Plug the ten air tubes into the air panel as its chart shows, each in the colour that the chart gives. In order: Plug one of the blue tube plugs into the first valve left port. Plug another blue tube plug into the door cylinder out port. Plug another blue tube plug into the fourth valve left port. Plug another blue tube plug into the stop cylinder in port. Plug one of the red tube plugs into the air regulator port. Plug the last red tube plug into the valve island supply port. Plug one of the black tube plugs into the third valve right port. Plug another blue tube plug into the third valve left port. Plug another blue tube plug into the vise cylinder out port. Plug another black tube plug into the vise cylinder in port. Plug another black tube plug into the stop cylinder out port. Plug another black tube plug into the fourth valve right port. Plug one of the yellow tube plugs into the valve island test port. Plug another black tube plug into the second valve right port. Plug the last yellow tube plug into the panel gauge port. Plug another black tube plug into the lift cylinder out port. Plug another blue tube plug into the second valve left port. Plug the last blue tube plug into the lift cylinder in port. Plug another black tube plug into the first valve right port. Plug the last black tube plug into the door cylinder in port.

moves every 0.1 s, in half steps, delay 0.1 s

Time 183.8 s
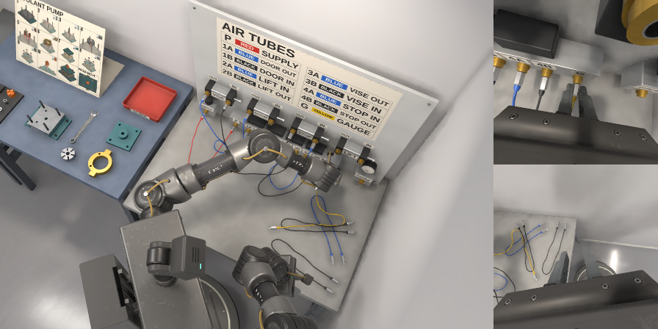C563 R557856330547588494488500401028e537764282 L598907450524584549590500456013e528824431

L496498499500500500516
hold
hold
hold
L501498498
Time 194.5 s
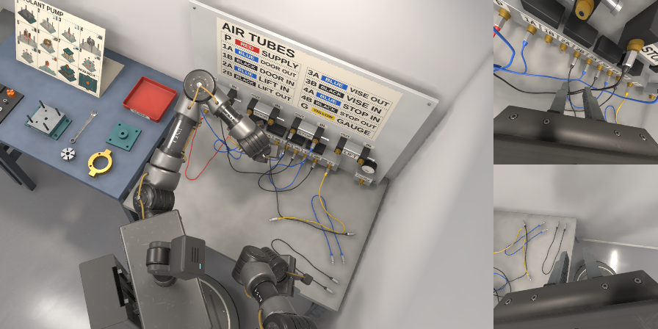C563 R557856329547588494488500401028e537764282 L540883454530590532595475482029e477798468

L505488441477452493500
L510508445485448496500
L513516448488446497500e562472445
L515516448490446497500e560468438
L513514454492444498500e561480441
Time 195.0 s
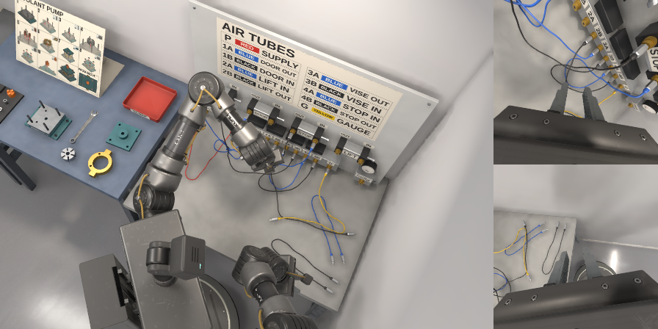C563 R557857329547588494488500401028e537764282 L542882439522593528591470529029e489791457

L514514458494442498500e564494446
L517516463496442499500
L517516463498442501500e560496438
L519514462497440503500e555492433
L519512462496440505500e551502440
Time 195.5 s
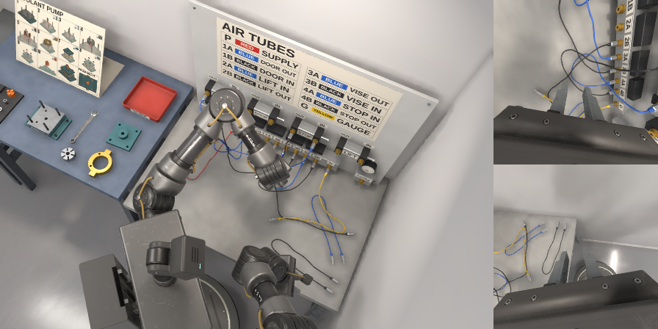C563 R557856330547588494488500401028e537763282 L546886429506595532563472572029e505790441

L518514461495440511500
L518518459492442514500
L520522452490440520500e555528439
L520526445491440524500e560534430
L523536444490444528500e563554433
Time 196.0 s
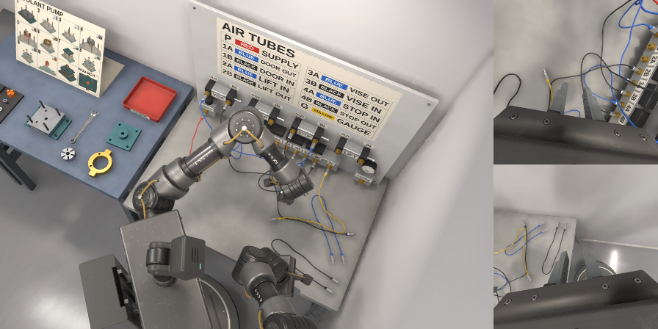C563 R557856330547588494488500401028e537764282 L551890418477595522519482597029e519797426

L521550450487448530500e561570441
L518572466483454528500e554586458
L514584479483462524500e547598476
L509574490482474518500e532586491
L506550495482482511500
